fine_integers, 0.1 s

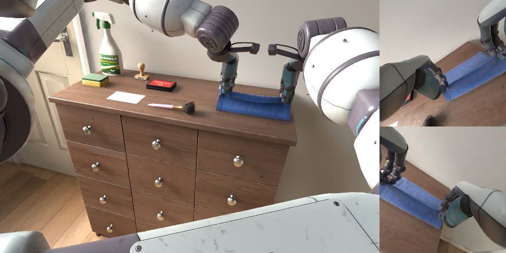R 896 115 984, 6 8 -100, 70 71 10, 0, tips 23 52 150, 30 71 153, 6 67 152. L 759 252 985, 7 8 -99, -71 -70 -11, 0, tips 21 -53 151, 33 -67 154, 5 -65 152. Camera 285 -364 1300, 41 75 -52, 88 -47 3
89585,11488,98358,11780,28779,1449,0,2344,5161,15029,3033,7094,15346,642,6686,15245,75944,25175,98516,-28057,11669,-454,0,2052,-5330,15101,3313,-6744,15410,532,-6533,15199

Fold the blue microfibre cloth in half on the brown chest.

89816,11811,98445,11752,28692,1549,0,2574,7763,13813,2914,5007,14431,677,5926,14886,76105,25471,98614,-27968,11662,-520,0,2605,-8110,13741,2923,-4503,14402,645,-5743,14846
